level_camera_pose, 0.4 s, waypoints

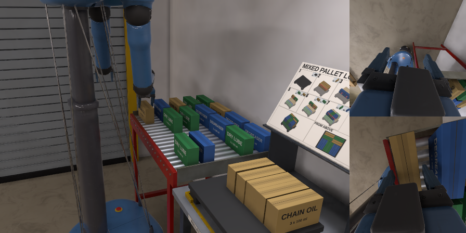R -182 588 1835, -13 94 32, 93 1 35, 76. L -505 503 2143, 0 100 0, 97 0 25, 94. Base. Camera 687, 0 34 94, 100 -1 0
R454647709487594532593501535076 L374626786500600500597500525094 B500500500

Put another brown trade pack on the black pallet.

R454649709487594532594501535076
